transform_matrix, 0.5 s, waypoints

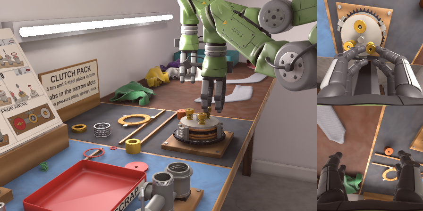R 455 -338 140, 1 0 -100, -12 99 0, 126, tips 18 -74 147, 18 74 147, -18 74 147, -18 -74 147. L 335 -78 106, 1 0 -100, -7 -100 0, 19, tips 18 18 147, 18 -17 147, -18 -12 145, -18 12 145. Base. Camera 247 833 391, 25 -92 -29, -96 -26 -1
right matrix: -0.993 -0.122 0.005 0.455 -0.122 0.993 0.002 -0.338 -0.005 0.001 -1.000 0.140; gripper: 0.126; thumb: 0.018 -0.074 0.147; index: 0.018 0.074 0.147; middle: -0.018 0.074 0.147; ring: -0.018 -0.074 0.147
left matrix: 0.997 -0.073 0.005 0.335 -0.073 -0.997 -0.001 -0.078 0.005 0.001 -1.000 0.106; gripper: 0.019; thumb: 0.018 0.018 0.147; index: 0.018 -0.017 0.147; middle: -0.018 -0.012 0.145; ring: -0.018 0.012 0.145
base: 0.000 0.000 0.000

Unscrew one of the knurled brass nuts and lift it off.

right matrix: -0.993 -0.122 0.005 0.455 -0.122 0.993 0.001 -0.338 -0.005 0.000 -1.000 0.141
left matrix: 0.503 0.864 -0.003 0.344 0.864 -0.503 0.005 -0.095 0.003 -0.005 -1.000 0.108; gripper: 0.002; thumb: 0.018 0.002 0.139; index: 0.018 0.005 0.137; middle: -0.018 0.006 0.137; ring: -0.018 -0.006 0.137
